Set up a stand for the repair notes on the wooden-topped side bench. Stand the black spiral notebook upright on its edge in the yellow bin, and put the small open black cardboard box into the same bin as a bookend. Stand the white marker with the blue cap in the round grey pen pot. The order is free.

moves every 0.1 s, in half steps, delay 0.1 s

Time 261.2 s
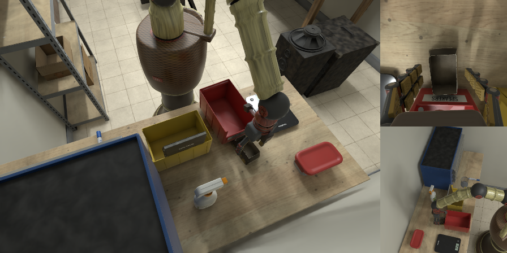C559 R558688338500600501412501452092e517551407

R494528506
R496522506
R498514506
R500508504
Re510502486
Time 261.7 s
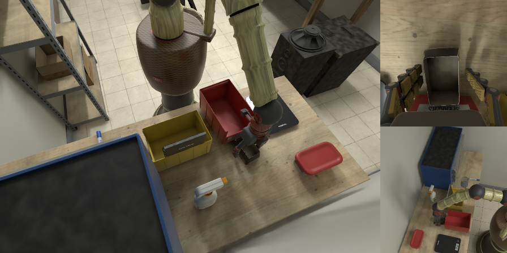C559 R557695338500600501412501452092e518555405

Re510500488
hold
R498496504500500500468
R498496504
hold
hold
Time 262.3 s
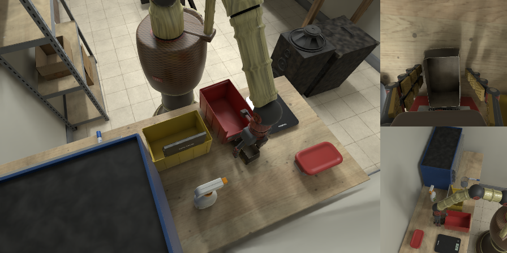C559 R557696338500600501412501452092e518554405

hold
hold
hold
hold
hold
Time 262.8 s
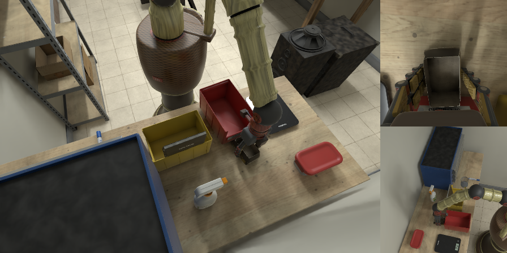C559 R557696338501600501412501452072e518554405

hold
hold
hold
R498494502
R500482502
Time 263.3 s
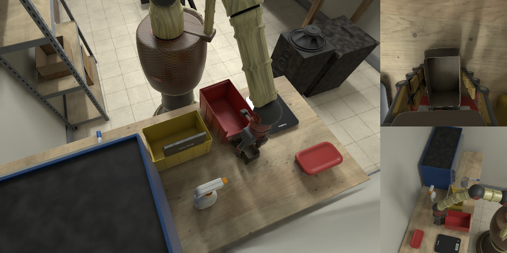C559 R557696338500600501412501452071e518554405

R500466500
R504438496
R504418496
R504426496
R502450498
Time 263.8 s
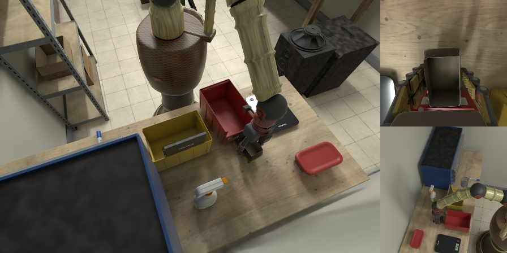C559 R558683337501600501412501452071e516547409

R500476498
hold
hold
R500490504
hold
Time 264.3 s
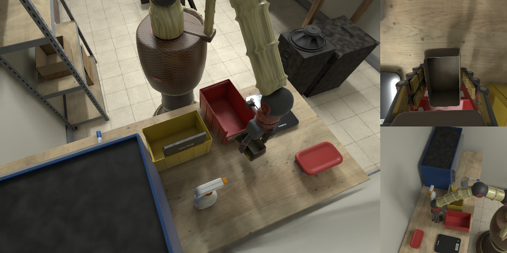C559 R558680337500600501412501452071e515546409

hold
hold
R500492504
hold
hold
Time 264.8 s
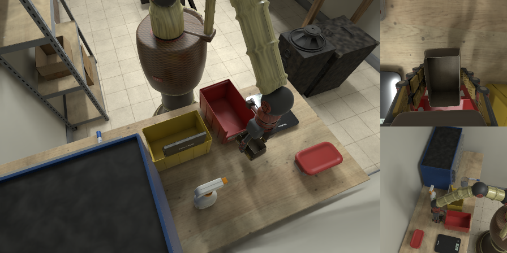C559 R558680337500600501412501452071e516546409

hold
R494484510
R490472518500502500500
R483452532
R473436548500502500500
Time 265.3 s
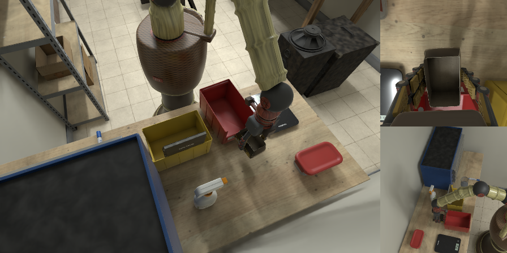C559 R556675340501600501412501453071e514541413

R461422557500502500500
R447420561500504500500
R433426557
R421438551502504502500
R407450540504504502500
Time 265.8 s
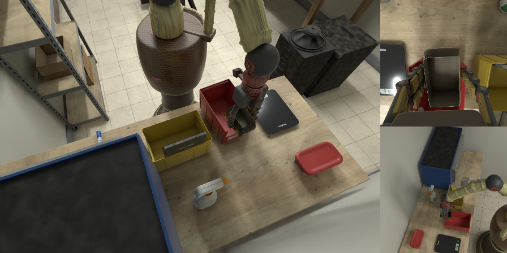C559 R541657355501600500410501455071e501523429

R397462528502504502500
R390476512502506502500
R386488498
R386500484502502502500
R390508472500502502500
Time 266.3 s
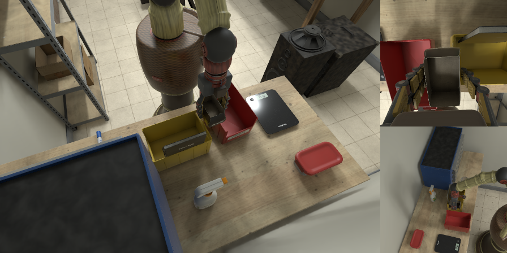C559 R515652358501600501409502458071e489517435

R399514464
R409518462
R423518463
R439516465
R458508475
